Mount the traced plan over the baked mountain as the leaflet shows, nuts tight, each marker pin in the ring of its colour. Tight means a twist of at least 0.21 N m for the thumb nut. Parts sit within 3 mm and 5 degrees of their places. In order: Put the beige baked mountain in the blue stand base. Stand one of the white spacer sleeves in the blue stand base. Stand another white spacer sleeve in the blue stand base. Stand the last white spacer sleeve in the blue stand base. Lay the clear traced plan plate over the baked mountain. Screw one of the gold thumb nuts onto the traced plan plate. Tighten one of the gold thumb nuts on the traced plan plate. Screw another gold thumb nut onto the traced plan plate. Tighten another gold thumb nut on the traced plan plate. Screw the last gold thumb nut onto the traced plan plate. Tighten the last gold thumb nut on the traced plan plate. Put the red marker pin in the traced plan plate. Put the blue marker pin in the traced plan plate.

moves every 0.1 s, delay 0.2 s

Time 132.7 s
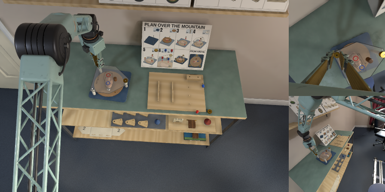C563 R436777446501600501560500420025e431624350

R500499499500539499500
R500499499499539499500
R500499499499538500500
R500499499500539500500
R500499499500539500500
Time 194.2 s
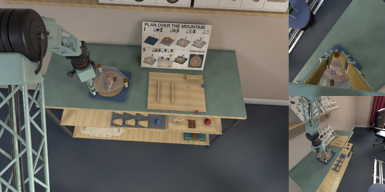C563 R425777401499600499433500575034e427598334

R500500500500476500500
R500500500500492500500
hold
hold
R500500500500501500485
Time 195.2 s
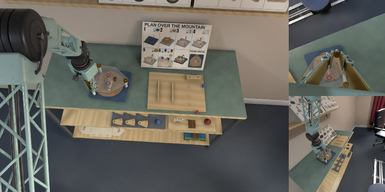C563 R426777400499600498414500552025e427598334

R500500500500508500493
R500501500500524500504
R500501500500536500500
R500501500500540500500
R500500500500541500500
R500500500500540500500
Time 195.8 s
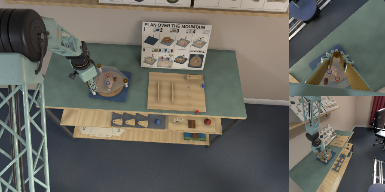C563 R425777401499600499448500585025e427598334

R500500500500540500500
R500500500500540500500
R500500500500540500500
R500500500500540500500
R500500500500540500500
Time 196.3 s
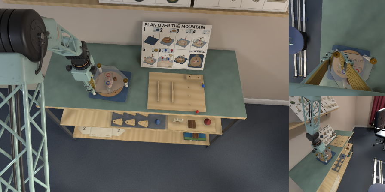C563 R424777403498600500523500597025e427598334

R500500500501541500500
R500500500501541500500
R500501500500540500500
R500501501500540500500
R500501501500540500500
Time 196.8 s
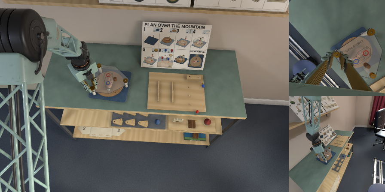C563 R426777405499600502585500553025e427598334

R500501501500540500500
R500501501500540500500
R501501501501540500500
R501501501501540500500
R501501501501540500500
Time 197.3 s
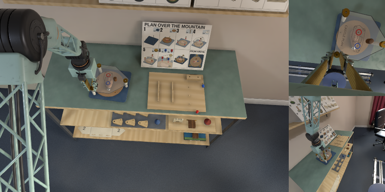C563 R428777405501600502596500471025e427598334

R500501501500541500500
R500500501500541500500
R500500501501540500500
R501500501501540500500
R501500501500540500500
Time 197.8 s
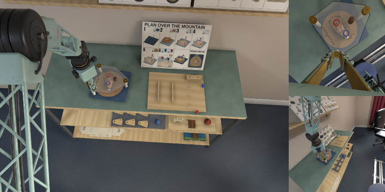C563 R430777404502600501547500412025e427598334

R501500500500540500500
R500500500501540500500
R500500500500540500500
R501500500500540500500
R501500500501540500500
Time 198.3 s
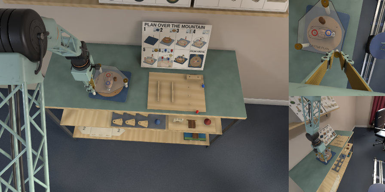C563 R430777402502600499471500404025e427598334

R500500500501541500500
R500500500500541500500
R500500500500540500500
R501500500500540500500
R501500500500535500500
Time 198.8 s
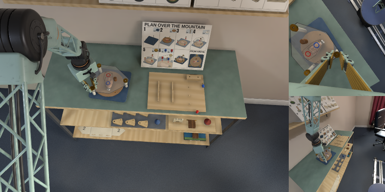C563 R429777400501600499416500446025e427598334

R500500500500520500500
R500500500
hold
hold
R500500500500500500515
